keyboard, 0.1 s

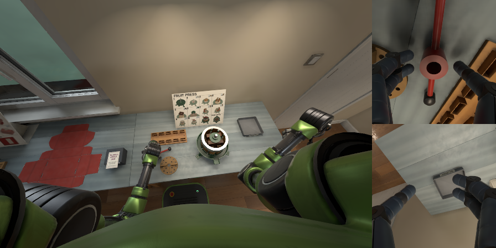R 595 636 297, 3 99 17, -98 0 17, 55, tips 0 -37 146, 12 35 147, -12 36 147. L -217 914 297, 0 100 0, -38 0 92, 59, tips 0 38 146, 12 -38 147, -12 -38 147. Base. Head -6 59. Camera 950, 0 86 51, 100 0 0

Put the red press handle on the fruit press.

L> x9 thumb 0 -1 0 index 0 1 0 middle 0 1 0
